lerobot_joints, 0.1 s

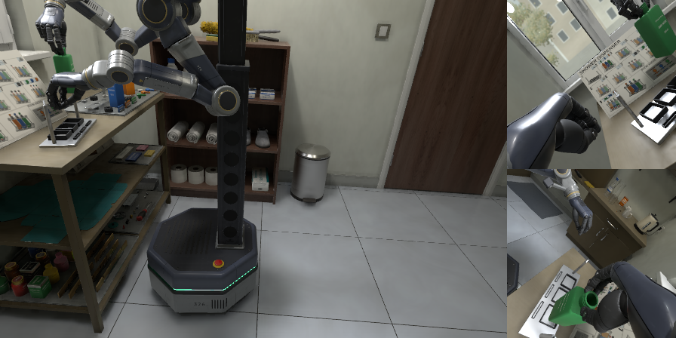R joints 12 67 -36 74 76 -106 -47, 501 -31 1050, 0 -1 -100, -11 99 -1, 20, tips 15 30 124, 24 65 125, 6 65 125, -10 43 56, -22 42 51. L joints -2 -31 34 135 56 -51 -40, 371 259 933, 49 -8 -87, -85 14 -50, 0, tips 14 -47 122, 22 -51 125, 3 -49 124, -12 -51 122, -28 -53 110. Torso joints 577. Base. Camera -144 1173 1199, -5 -89 -45, -100 3 5
{"right_j1.pos": 12.0, "right_j2.pos": 66.9, "right_j3.pos": -35.7, "right_j4.pos": 74.2, "right_j5.pos": 75.9, "right_j6.pos": -106.0, "right_j7.pos": -47.3, "right_grip.pos": 21, "right_thumb_x.pos": 15.2, "right_thumb_y.pos": 29.7, "right_thumb_z.pos": 124.0, "right_index_x.pos": 23.7, "right_index_y.pos": 64.5, "right_index_z.pos": 124.9, "right_middle_x.pos": 6.4, "right_middle_y.pos": 65.0, "right_middle_z.pos": 124.7, "right_ring_x.pos": -10.4, "right_ring_y.pos": 43.2, "right_ring_z.pos": 55.8, "right_little_x.pos": -22.0, "right_little_y.pos": 42.0, "right_little_z.pos": 50.8, "left_j1.pos": -1.9, "left_j2.pos": -31.2, "left_j3.pos": 33.5, "left_j4.pos": 134.7, "left_j5.pos": 56.1, "left_j6.pos": -50.5, "left_j7.pos": -40.4, "left_grip.pos": 0, "left_thumb_x.pos": 13.5, "left_thumb_y.pos": -47.4, "left_thumb_z.pos": 121.7, "left_index_x.pos": 21.7, "left_index_y.pos": -50.6, "left_index_z.pos": 125.3, "left_middle_x.pos": 2.7, "left_middle_y.pos": -48.5, "left_middle_z.pos": 124.0, "left_ring_x.pos": -12.3, "left_ring_y.pos": -50.7, "left_ring_z.pos": 121.7, "left_little_x.pos": -28.0, "left_little_y.pos": -53.2, "left_little_z.pos": 109.5, "t1.pos": 576.7, "forward.pos": 0.0, "left.pos": 0.0, "turn_left.pos": 0.0}

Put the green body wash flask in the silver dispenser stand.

{"right_j1.pos": 14.0, "right_j2.pos": 61.7, "right_j3.pos": -40.0, "right_j4.pos": 75.7, "right_j5.pos": 75.2, "right_j6.pos": -101.5, "right_j7.pos": -50.4, "right_grip.pos": 5, "right_thumb_x.pos": 17.2, "right_thumb_y.pos": 47.7, "right_thumb_z.pos": 118.0, "right_index_x.pos": 21.7, "right_index_y.pos": 54.5, "right_index_z.pos": 121.9, "right_middle_x.pos": 6.4, "right_middle_y.pos": 57.0, "right_middle_z.pos": 121.7, "right_ring_x.pos": -10.6, "right_ring_y.pos": 43.5, "right_ring_z.pos": 55.6, "right_little_x.pos": -21.3, "right_little_y.pos": 41.2, "right_little_z.pos": 51.4, "left_j1.pos": -1.9, "left_j2.pos": -31.4, "left_j3.pos": 33.4, "left_j4.pos": 134.6, "left_j5.pos": 56.2, "left_j6.pos": -50.3, "left_j7.pos": -40.7, "left_grip.pos": 0, "left_thumb_x.pos": 18.9, "left_thumb_y.pos": -72.4, "left_thumb_z.pos": 107.0, "left_index_x.pos": 19.1, "left_index_y.pos": -32.5, "left_index_z.pos": 116.3, "left_middle_x.pos": 4.3, "left_middle_y.pos": -41.8, "left_middle_z.pos": 120.2, "left_ring_x.pos": -12.3, "left_ring_y.pos": -50.7, "left_ring_z.pos": 121.8, "left_little_x.pos": -27.8, "left_little_y.pos": -54.0, "left_little_z.pos": 109.5, "t1.pos": 577.9, "forward.pos": 0.0, "left.pos": -0.1, "turn_left.pos": 0.0}
